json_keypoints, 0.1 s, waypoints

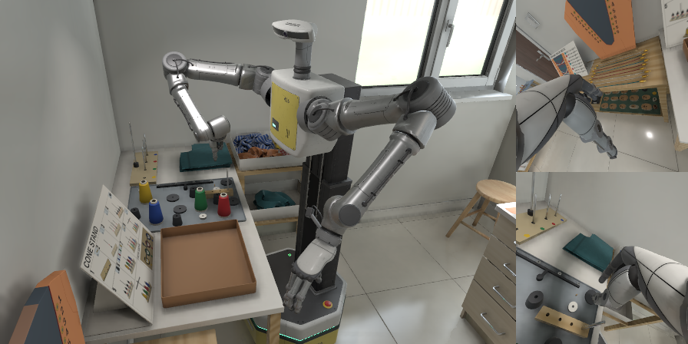R 331 -244 198, -1 -10 -100, -27 -96 10, 12, tips 15 30 134, 17 71 136, 7 47 80, -10 43 71. L 378 619 213, 0 0 -100, -92 -40 0, 104, tips 9 10 133, 25 -112 135, 6 -113 135, -11 -113 131. Base. Camera 784 1188 948, -37 -79 -49, -91 42 2
{"right": {"points": [332.8, -232.9, 317.3, 335.7, -228.8, 196.3, 327.1, -260.0, 199.4], "thumb": [15.2, 30.4, 134.4], "index": [16.7, 71.0, 135.7], "middle": [6.9, 47.1, 80.2], "ring": [-10.4, 43.1, 70.8]}, "left": {"points": [378.1, 618.9, 333.4, 321.2, 594.1, 213.5, 434.7, 643.4, 213.3], "thumb": [8.8, 10.0, 133.1], "index": [24.9, -112.4, 134.9], "middle": [6.5, -112.6, 135.3], "ring": [-11.4, -113.2, 131.3]}, "base": [0.0, 0.0, 0.000]}

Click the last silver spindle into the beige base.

{"right": {"points": [315.6, -211.6, 316.7, 317.0, -207.2, 195.7, 309.7, -237.8, 198.7], "thumb": [15.8, 30.2, 134.4], "index": [16.7, 70.7, 135.3], "middle": [6.8, 47.2, 80.2], "ring": [-10.3, 43.3, 70.6]}, "left": {"points": [378.1, 618.4, 333.0, 321.1, 594.6, 213.0, 434.9, 643.0, 213.0]}}
